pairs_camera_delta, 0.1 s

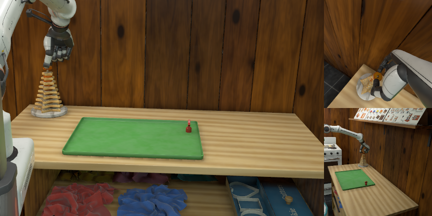R -466 -160 1774, -25 95 17, -11 -20 97, 14, tips 25 40 155, 25 90 157, 9 62 93, -14 60 83, -30 58 75. Base. Camera 573, 3 -96 -29

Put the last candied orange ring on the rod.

position x=+0 y=+11 z=+3 rotation rx=+0.1 ry=+0.0 rz=+0.0 grip=-14 thumb thumb_x=+1 thumb_y=+4 thumb_z=-2 index index_x=+0 index_y=-3 index_z=-1 middle middle_x=+0 middle_y=+0 middle_z=+0 ring ring_x=+0 ring_y=+0 ring_z=+0 little little_x=+1 little_y=+0 little_z=+0 | base forward=+0 left=+0 turn_left=+0.0
